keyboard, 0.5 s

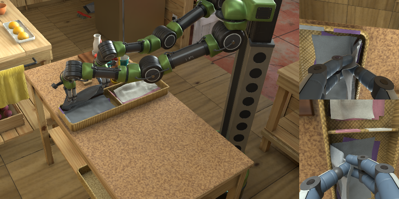R -206 1078 1487, 4 99 -11, 62 -11 -77, 0, tips 0 -3 142, 12 3 144, -12 4 145. L -356 1077 1377, -6 99 9, -58 -10 81, 0, tips 0 4 146, 12 -2 147, -12 -5 148. Base. Camera 1183, 2 61 79, 100 -3 0

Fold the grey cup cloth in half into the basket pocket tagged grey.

R> d11 f16 s14 k1 L> d10 f16 s14 q1
